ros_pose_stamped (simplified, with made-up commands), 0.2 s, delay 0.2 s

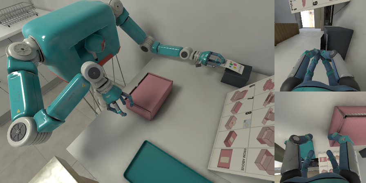R 441 -160 121, 41 9 -91, 61 72 35, 57, tips 0 -35 123, 35 0 123, 0 35 123, -35 0 123. L 712 397 92, 100 1 1, 1 -71 -71, 0, tips 0 6 122, 6 0 123, 0 -6 122, -6 0 123. Base. Camera 720 -349 605, -45 47 -76, 80 59 -11
right_pose: {position: {x: 0.4406, y: -0.1599, z: 0.1213}, orientation: {x: 0.357, y: 0.909, z: 0.120, w: 0.179}}
right_gripper: {position: 0.0566}
right_thumb: {thumb_x: 0.0000, thumb_y: -0.0352, thumb_z: 0.1232}
right_index: {index_x: 0.0349, index_y: 0.0000, index_z: 0.1231}
right_middle: {middle_x: 0.0000, middle_y: 0.0348, middle_z: 0.1229}
right_ring: {ring_x: -0.0349, ring_y: 0.0000, ring_z: 0.1231}
left_pose: {position: {x: 0.7119, y: 0.3967, z: 0.0921}, orientation: {x: -0.653, y: 0.268, z: -0.654, w: 0.274}}
left_gripper: {position: 0.0000}
left_thumb: {thumb_x: 0.0000, thumb_y: 0.0056, thumb_z: 0.1222}
left_index: {index_x: 0.0059, index_y: 0.0000, index_z: 0.1226}
left_middle: {middle_x: 0.0000, middle_y: -0.0062, middle_z: 0.1224}
left_ring: {ring_x: -0.0056, ring_y: 0.0000, ring_z: 0.1226}
base: {forward: 0.0000, left: 0.0000, turn_left: 0.000}

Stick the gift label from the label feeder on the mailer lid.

right_pose: {position: {x: 0.4406, y: -0.1600, z: 0.1215}, orientation: {x: 0.357, y: 0.909, z: 0.120, w: 0.179}}
right_gripper: {position: 0.0570}
right_thumb: {thumb_x: 0.0000, thumb_y: -0.0358, thumb_z: 0.1234}
right_index: {index_x: 0.0346, index_y: 0.0000, index_z: 0.1231}
right_middle: {middle_x: 0.0000, middle_y: 0.0352, middle_z: 0.1229}
right_ring: {ring_x: -0.0353, ring_y: 0.0000, ring_z: 0.1232}
left_pose: {position: {x: 0.7055, y: 0.3968, z: 0.1248}, orientation: {x: -0.652, y: 0.268, z: -0.654, w: 0.273}}
left_thumb: {thumb_x: 0.0000, thumb_y: -0.0116, thumb_z: 0.1101}
left_index: {index_x: -0.0201, index_y: -0.0010, index_z: 0.1026}
left_middle: {middle_x: -0.0010, middle_y: 0.0158, middle_z: 0.1073}
left_ring: {ring_x: 0.0224, ring_y: -0.0010, ring_z: 0.0996}
